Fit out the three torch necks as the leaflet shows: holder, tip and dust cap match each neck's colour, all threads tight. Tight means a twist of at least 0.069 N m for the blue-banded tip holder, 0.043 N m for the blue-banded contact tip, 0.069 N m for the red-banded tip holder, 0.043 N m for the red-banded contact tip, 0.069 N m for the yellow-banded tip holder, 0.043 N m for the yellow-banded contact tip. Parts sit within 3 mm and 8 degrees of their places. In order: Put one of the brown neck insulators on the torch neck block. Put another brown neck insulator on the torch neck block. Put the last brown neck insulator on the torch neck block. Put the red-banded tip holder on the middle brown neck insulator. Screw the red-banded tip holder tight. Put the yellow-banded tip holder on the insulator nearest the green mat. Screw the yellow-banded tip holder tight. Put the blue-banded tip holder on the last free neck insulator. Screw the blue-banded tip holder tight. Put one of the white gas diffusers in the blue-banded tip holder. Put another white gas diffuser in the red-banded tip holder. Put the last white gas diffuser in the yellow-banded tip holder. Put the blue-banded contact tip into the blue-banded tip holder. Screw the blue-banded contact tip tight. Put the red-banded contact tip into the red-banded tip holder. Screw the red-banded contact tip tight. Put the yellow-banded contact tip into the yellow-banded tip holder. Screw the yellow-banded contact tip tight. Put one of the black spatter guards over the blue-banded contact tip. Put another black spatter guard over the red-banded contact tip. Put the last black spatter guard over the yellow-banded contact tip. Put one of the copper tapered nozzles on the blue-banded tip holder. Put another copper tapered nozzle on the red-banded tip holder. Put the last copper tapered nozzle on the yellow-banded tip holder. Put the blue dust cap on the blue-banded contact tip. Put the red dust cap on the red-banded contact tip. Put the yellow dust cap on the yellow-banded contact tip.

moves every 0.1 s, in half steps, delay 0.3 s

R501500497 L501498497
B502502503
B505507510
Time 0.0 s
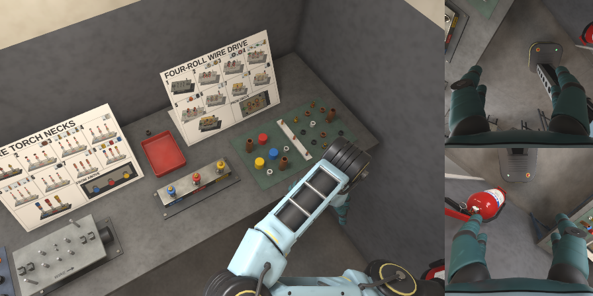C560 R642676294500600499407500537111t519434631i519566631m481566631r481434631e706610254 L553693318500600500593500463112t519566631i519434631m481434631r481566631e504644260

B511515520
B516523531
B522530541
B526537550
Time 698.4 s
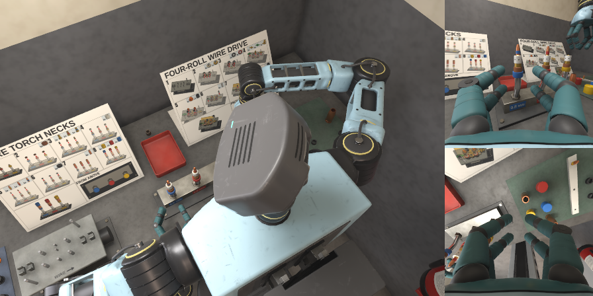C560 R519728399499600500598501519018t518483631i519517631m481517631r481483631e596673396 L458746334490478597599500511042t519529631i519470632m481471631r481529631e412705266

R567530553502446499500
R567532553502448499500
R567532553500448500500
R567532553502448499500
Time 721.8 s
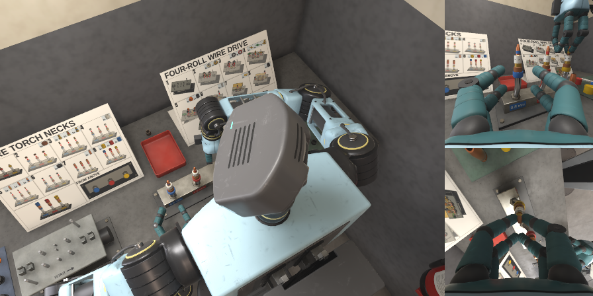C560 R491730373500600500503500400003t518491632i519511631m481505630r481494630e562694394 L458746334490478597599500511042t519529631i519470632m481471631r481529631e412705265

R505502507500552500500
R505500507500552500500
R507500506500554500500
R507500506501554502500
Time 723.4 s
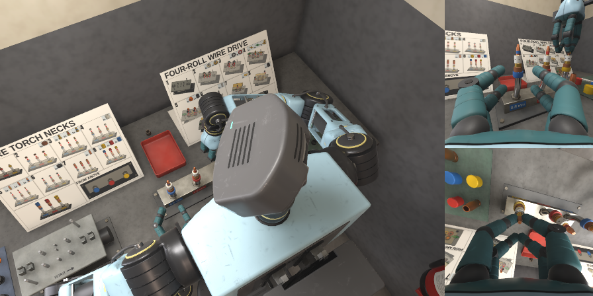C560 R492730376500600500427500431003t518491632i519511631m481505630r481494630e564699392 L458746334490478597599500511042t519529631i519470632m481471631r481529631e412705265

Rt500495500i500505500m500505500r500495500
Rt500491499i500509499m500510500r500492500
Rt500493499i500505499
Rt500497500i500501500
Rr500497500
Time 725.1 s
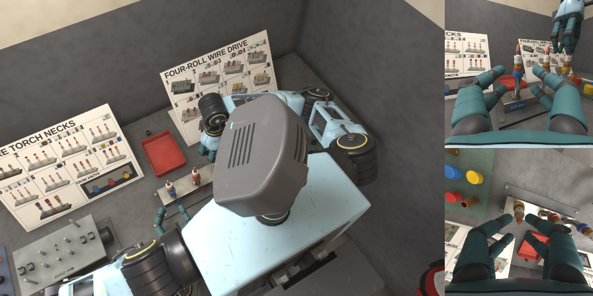C560 R492731375500600500445500416018t519483631i519517631m481517631r481483631e564693395 L458746334490478597599500511042t519529631i519470632m481471631r481529631e412705265

R497498479500386500500
R500498480500386500500
R504500479500384500500
R506498480500384500500
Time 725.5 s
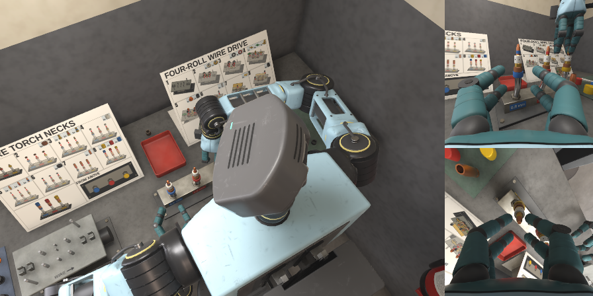C560 R491731373500600501497501400018t519483631i519517631m481517631r481483631e562686398 L458746334490478597599500511042t519529631i519470632m481471631r481529631e412705265

R511498480500384500500
R512498482500384500500
R515498485500384500500
R517500488500384500500
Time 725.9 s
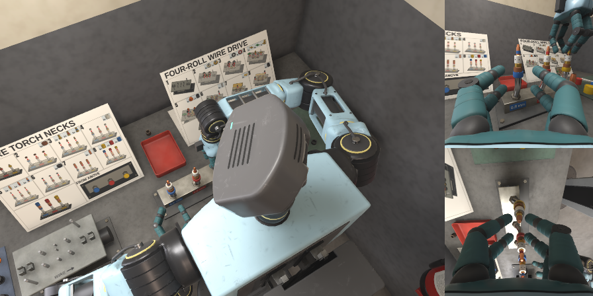C560 R491731370500600501564501423018t519483631i519517631m481517631r481483631e561684398 L458746334490478597599500511042t519529631i519470632m481471631r481529631e412705265

R520500491500384500500
R522500495500384500500
R523498497500384500500
R522498499500384500500
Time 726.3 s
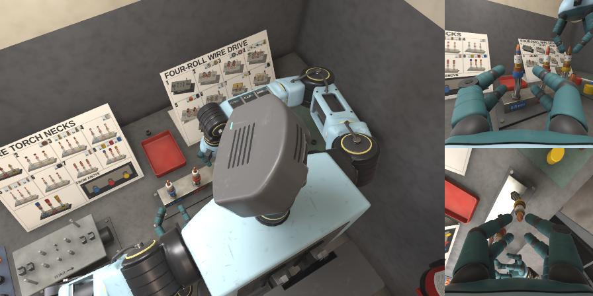C560 R493731368500600501595501470018t519483631i519517631m481517631r481483631e563682399 L458746334490478597599500511042t519529631i519470632m481471631r481529631e412705265

R521500502500384500500
R519500505500384500500
R518500507500384500500
R517500510500384500500
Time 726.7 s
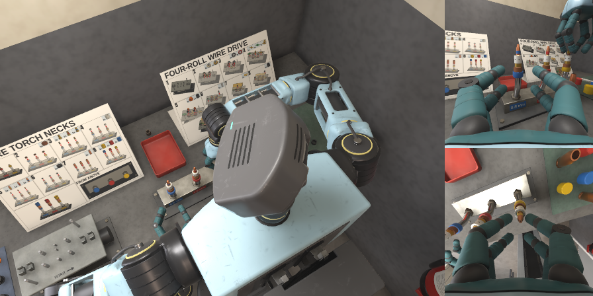C560 R496731368499600500594501533018t519483631i519517631m481517631r481483631e566680400 L458746334490478597599500511042t519529631i519470632m481471631r481529631e412705265

R516498512500384500500
R515498515500384500500
R511498515500384500500
R507498516500384500500
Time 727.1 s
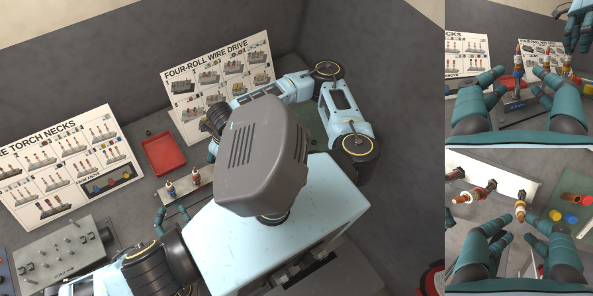C560 R499731369499600500555500583018t519483631i519517631m481517631r481483631e569678400 L458746334490478597599500511042t519529631i519470632m481471631r481529631e412705265

R504498518500384500500
R502498519500384500500
R499500518501384502500
R496500515501384502500
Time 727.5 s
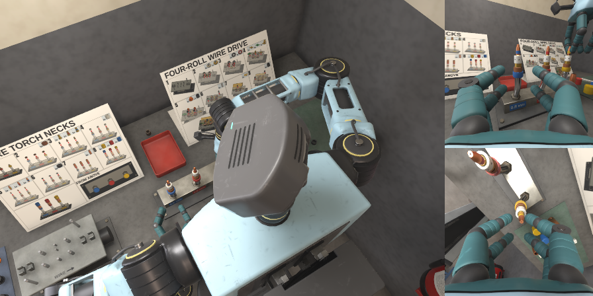C560 R500731372499600499494501600018t519483631i519517631m481517631r481483631e571676401 L458746334490478597599500511042t519529631i519470632m481471631r481529631e412705265

R493500514501384502500
R490498513502384499500
R488498512502384499500e486484502
R486498508502386499500
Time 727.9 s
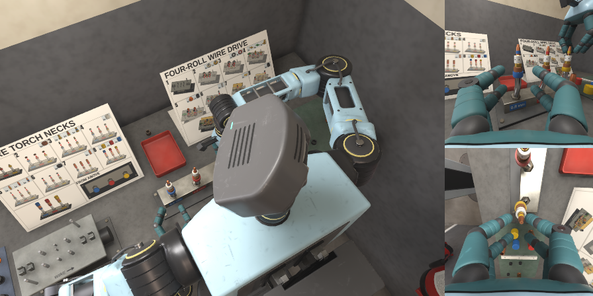C560 R499731375499600499429500570018t519483631i519517631m481517631r481483631e572674401 L458746334490478597599500511042t519529631i519470632m481471631r481529631e412705265

R487500506500402500500
R491498504500422500500
R495498502500452500500
hold
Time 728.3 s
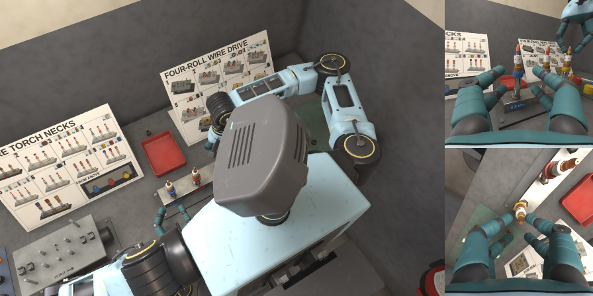C560 R497731377500600500403500523018t519483631i519517631m481517631r481483631e569672401 L458746334490478597599500511042t519529631i519470632m481471631r481529631e412705265

R499500498501490502500
hold
hold
R504500498500500500500
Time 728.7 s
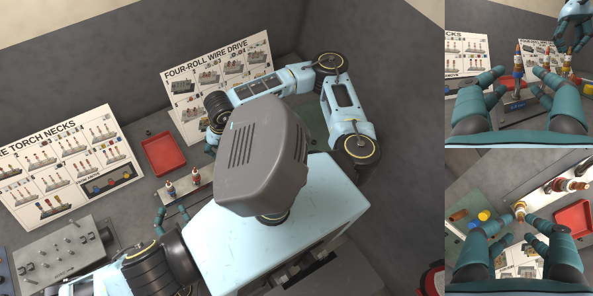C560 R496730377500600500400500502018t519483631i519517631m481517631r481483631e569672401 L458746334490478597599500511042t519529631i519470632m481471631r481529631e412705265

hold
hold
R502504499
R500508500
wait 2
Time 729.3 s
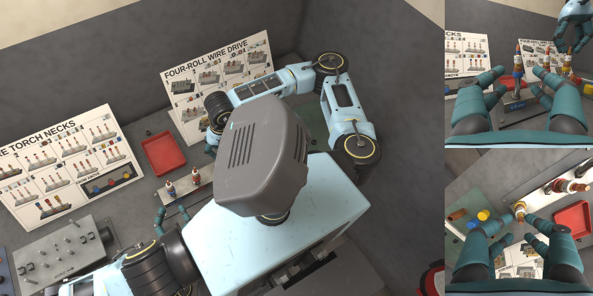C560 R496731377500600500400500501018t519483631i519517631m481517631r481483631e569672401 L458746334490478597599500511042t519529631i519470632m481471631r481529631e412705265

hold
Rt500504501i500495500m500496501r500504501
hold
Rt500505500i500495500m500495500r500504500
Rt500506500i500495500m500494500r500506500
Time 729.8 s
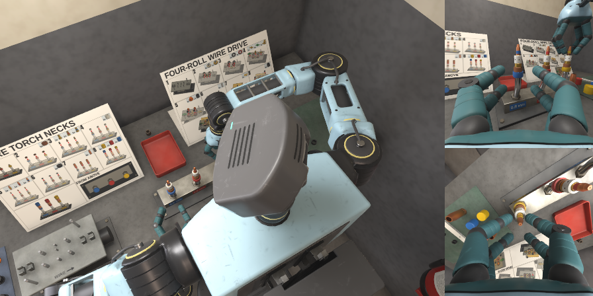C560 R496732377500600500400500501018t519483631i519517631m481517631r481483631e569672401 L458746334490478597599500511042t519529631i519470632m481471631r481529631e412705265

Rt500506500i500499500m500494500r500506500
Rt500506500m500494500
R504500498t500501500m500494500r500506500
Rt499504498i500493498m500496498r500504498
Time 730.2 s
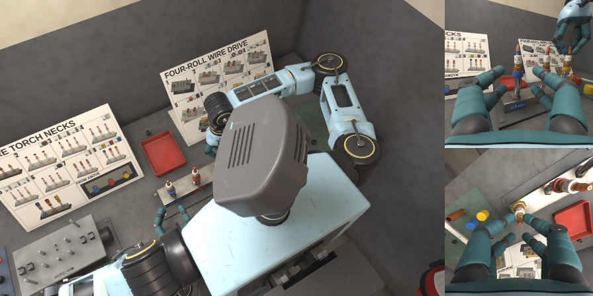C560 R496732377500600500400500502008t519489631i519513632m481511631r481488631e568672401 L458746334490478597599500511042t519529631i519470632m481471631r481529631e412705265

Rt499508496i500485494m500490495r500511495
Rt500513494i500478490m500483490r500517490
Rt500514493i500476488m500481489r500519489
Rt500514493
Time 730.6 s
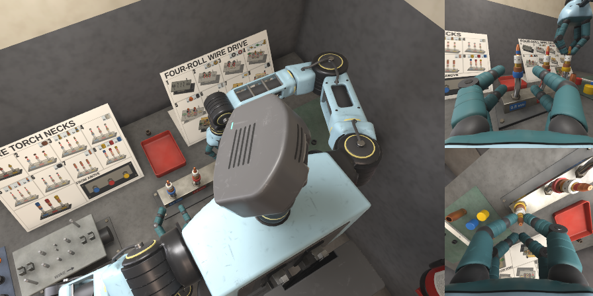C560 R496732377500600500400500501003t519492631i519512631m481505630r481494630e569672401 L458746334490478597599500511042t519529631i519470632m481471631r481529631e412705265

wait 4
R504498498500514500500
R508498499500538500500
R512500497500562500500
R513500494500576500500
R515500494500582500500
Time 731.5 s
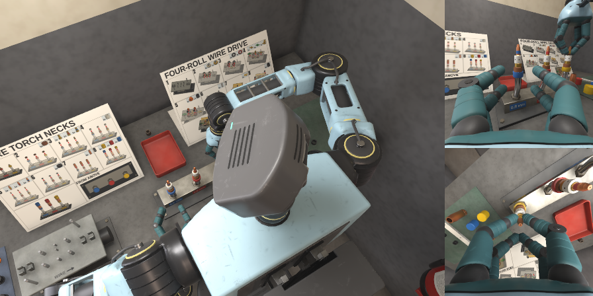C560 R496732377500600500400500508003t519492631i519512631m481505630r481494630e569672401 L458746334490478597599500511042t519529631i519470632m481471631r481529631e412705265

R515498494500582500500
R514498492500584500500
R511498491500582500500
R511500491498582501500
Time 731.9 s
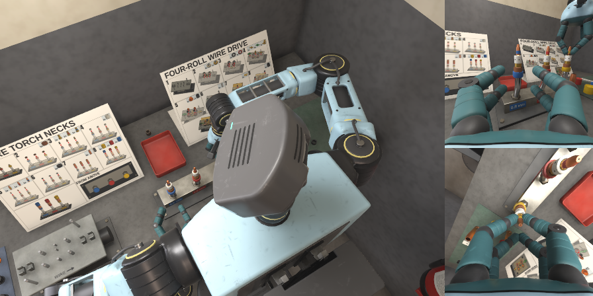C560 R498732376500600500416500554003t519492631i519512631m481505630r481494630e570673401 L458746334490478597599500511042t519529631i519470632m481471631r481529631e412705265

R510500489498582501500
R508500488500584500500
R507500486500584500500
R504500485500584500500
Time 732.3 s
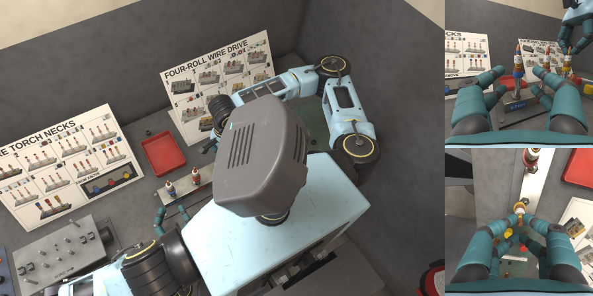C560 R499732375499600499444500583003t519492631i519512631m481505630r481494630e571675401 L458746334490478597599500511042t519529631i519470632m481471631r481529631e412705265

R504500485500582500500
R504500485500582500500
R502500486500582500500
R500498485500582500500e493504499
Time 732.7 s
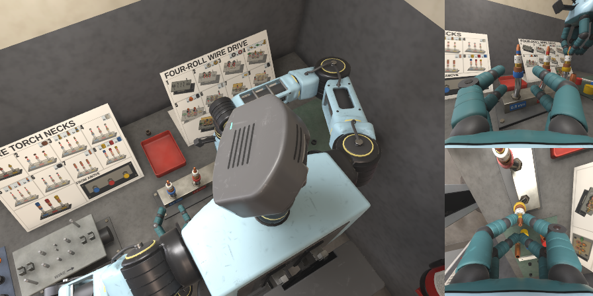C560 R500732373499600500487500599003t519492631i519512631m481505630r481494630e571676401 L458746334490478597599500511042t519529631i519470632m481471631r481529631e412705265

R498498486498582501500e491504500
R496498486498582501500
R494498487500584500500
R494498487500584500500
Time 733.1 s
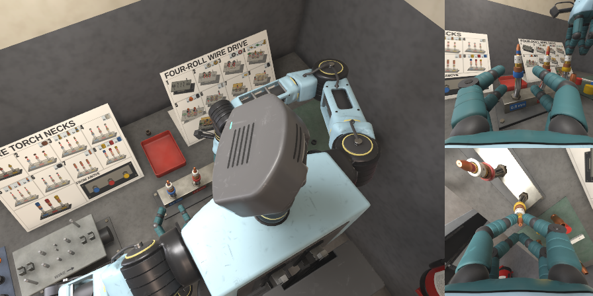C560 R499732371499600500538500592003t519492631i519512631m481505630r481494630e570677400 L458746334490478597599500511042t519529631i519470632m481471631r481529631e412705265

R493500488500584500500i499477488
R491498489500582500500i499477488
R490498491500582500500i499477488
R490498491500582500500i499477488
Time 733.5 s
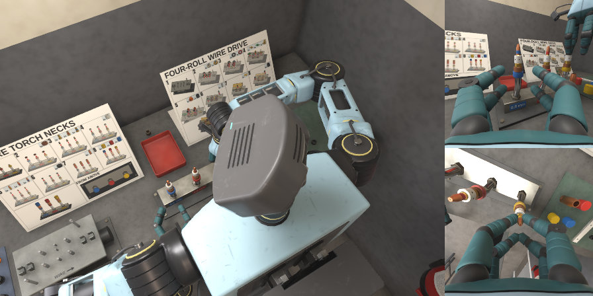C560 R498732369499600500572500570003t519492631i519512631m481505630r481494630e568679400 L458746334490478597599500511042t519529631i519470632m481471631r481529631e412705265

R489498494501582502500i498477488
R489498496501582502500i498477488
R488498497501582502500i498477488
R488498499500582500500i498477488
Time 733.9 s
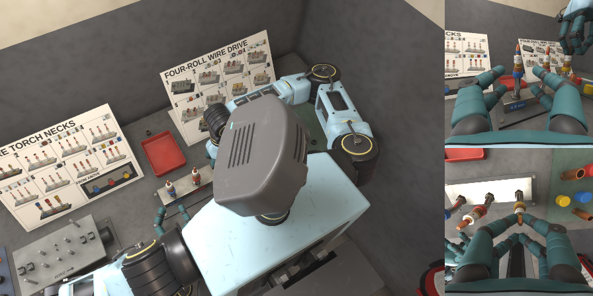C560 R496732368500600500597500525003t519492631i519512631m481505630r481494630e566681400 L458746334490478597599500511042t519529631i519470632m481471631r481529631e412705265

R487498501500584500500i498477488
R487498501500584500500i498477488
R488498503500584500500i498477488
R490498502500582500500i498477488
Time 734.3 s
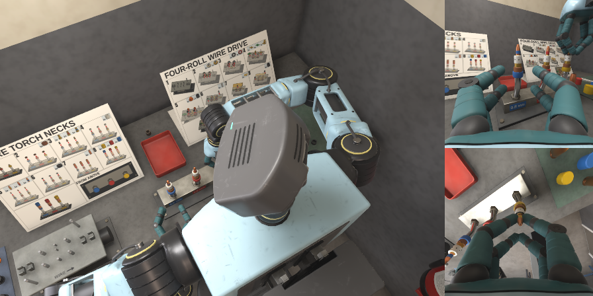C560 R494732369500600500599500485003t518492631i519512631m481505630r481494630e564683399 L458746334490478597599500511042t519529631i519470632m481471631r481529631e412705265

R491498504500582500500i498477488
R492498506501582502500i498477488
R492498506501582502500i498477488
R494498507501582502500i498477488
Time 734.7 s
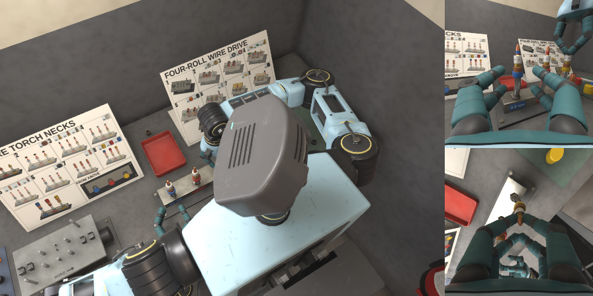C560 R492732370500600500582500442003t518492631i519512631m481505630r481494630e562684398 L458746334490478597599500511042t519529631i519470632m481471631r481529631e412705265

R495498509500584500500i498477488
R498498510500584500500i498477488
R498498510500584500500i498477488
R500498511500582500500i498477488
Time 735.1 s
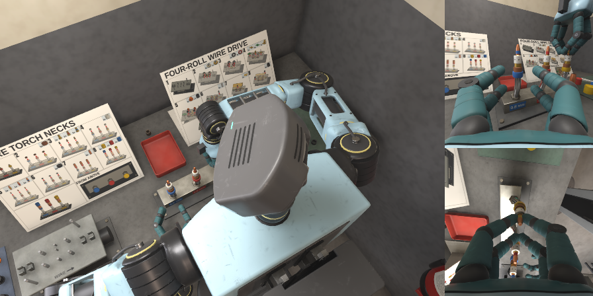C560 R491732372500600500542500409003t519492631i519512631m481505630r481494630e562686398 L458746334490478597599500511042t519529631i519470632m481471631r481529631e412705265

R502498510500582500500t501513494i498477488
R503498512500582500500i498477488
R505498511500584500500i498477488
R507498510500584500500i497477488
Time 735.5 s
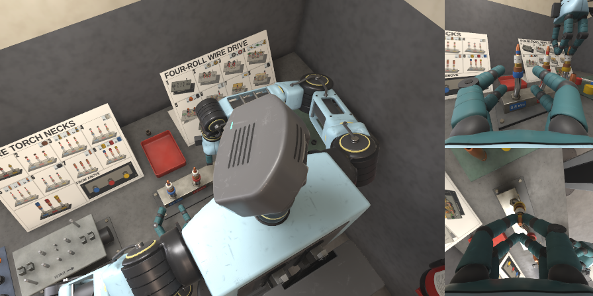C560 R491732373500600500503500400003t519492631i519512631m481505630r481494630e562688397 L458746334490478597599500511042t519529631i519470632m481471631r481529631e412705265

R508498509500584500500t500512494i497479489m500484491r500516491
R508498509500582500500t500514494i498477488m500482490r500518490
R510498509500582500500i498477488
R510498507500568500500i498477488
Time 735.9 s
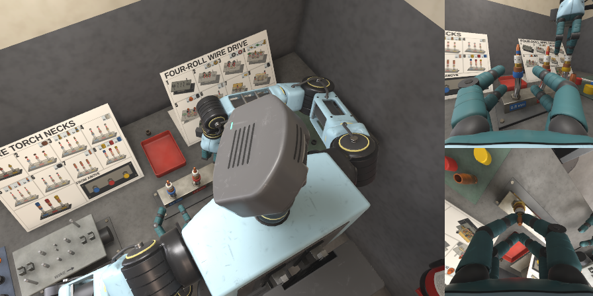C560 R492732375500600500453500412003t519492631i519512631m481505630r481494630e564690397 L458746334490478597599500511042t519529631i519470632m481471631r481529631e412705265

R508498503500544500500t500513494i498479489m500484491r500516491
Rt500514493i498477488m500482490r500518490
Rt500512495i498480490m500485492r500515492
Rt500508497i497486494m500491496r500509496
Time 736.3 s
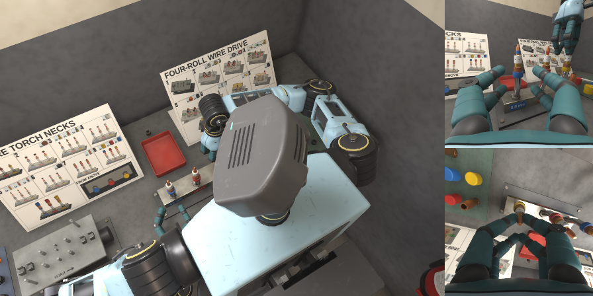C560 R493732376500600500426500432003t519492631i519512631m481505630r481494630e565691396 L458746334490478597599500511042t519529631i519470632m481471631r481529631e412705265

Rt500506498i497488495m500493497r500507497
Rt500505498i498491496m500495497r500505497
Rt500502499i499497499m500498499r500502499
Rt500499500i500501500m500501500r500499500
Rt500497500i500503500m500503500r500497500
Rt500495500i500504500m500505500r500495500
Rt500491499i500508499m500509500r500492500
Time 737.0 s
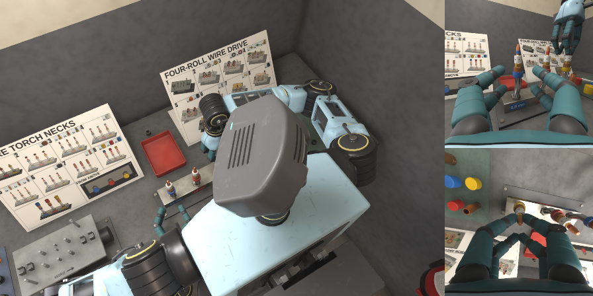C560 R493732377500600500424500434008t519490632i519514632m481507631r481492631e565692396 L458746334490478597599500511042t519529631i519470632m481471631r481529631e412705265

Rt500494499i500504499
Ri500500499r500494500
Ri500498500m500503500
hold
hold
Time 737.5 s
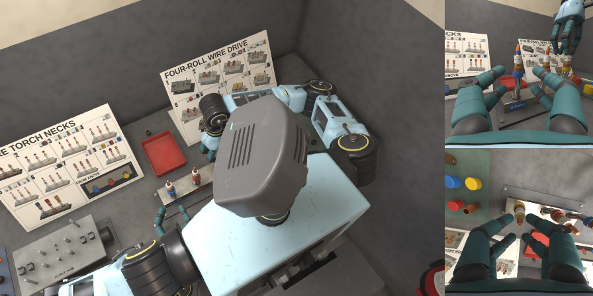C560 R493732376500600500424500434020t519483631i519519631m481515631r481486631e565692396 L458746334490478597599500511042t519529631i519470632m481471631r481529631e412705265

R499498498500482500500
R498498495500462500500
R493498490500430500500
R492498486500408500500
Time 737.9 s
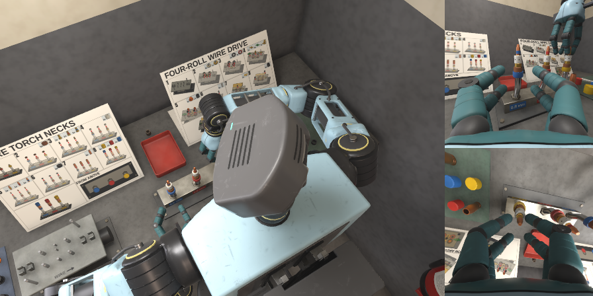C560 R493732376500600500425500433018t519483631i519517631m481517631r481483631e565692396 L458746334490478597599500511042t519529631i519470632m481471631r481529631e412705265

R491498484501392502500
R495500483501384502500
R496500482501382502500
R501500482500382500500
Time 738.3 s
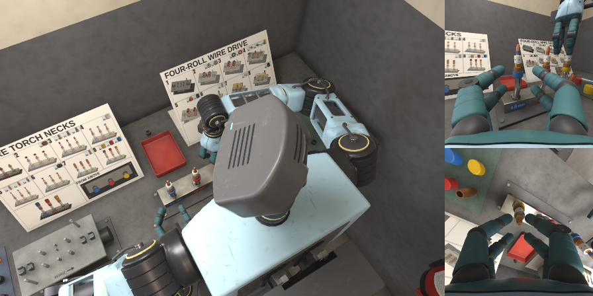C560 R491732375500600500461500408018t519483631i519517631m481517631r481483631e563690397 L458746334490478597599500511042t519529631i519470632m481471631r481529631e412705265

R505500481500382500500
R507498482500382500500
R510498483500382500500
R512498484500382500500
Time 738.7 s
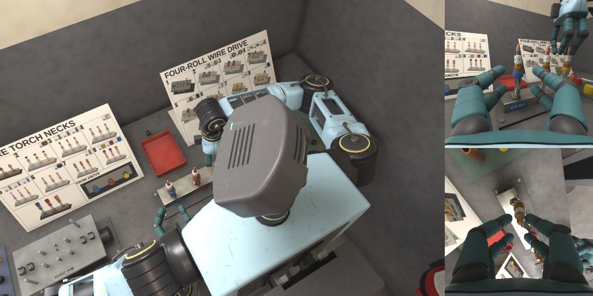C560 R491732372500600500526500403018t519483631i519517631m481517631r481483631e562687397 L458746334490478597599500511042t519529631i519470632m481471631r481529631e412705265

R515498485501382502500
R516500486501382502500
R519500489500382500500
R520500491502382499500
